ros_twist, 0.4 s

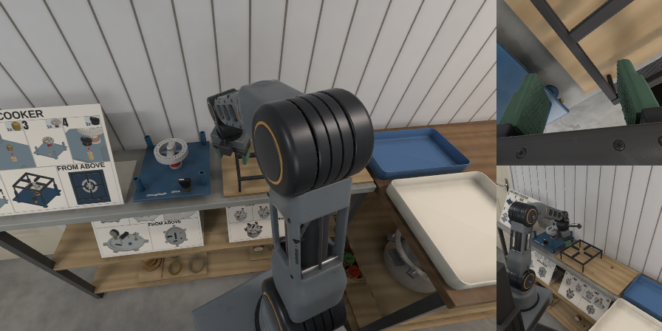R 478 -59 920, 13 -12 -98, -72 -69 -1, 68. Base. Head -27 47. Camera 11 130 1407, 61 -31 -73, -45 -89 0

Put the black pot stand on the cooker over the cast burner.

twist: {linear: {x: -0.006, y: -0.213, z: -0.009}, angular: {x: 0.28, y: 0.23, z: -0.63}}
gripper: {position: 0.068}
cmd_vel: {linear: {x: 0.000, y: 0.000}, angular: {z: 0.000}}
head: {pan: 0.00, tilt: 0.00}
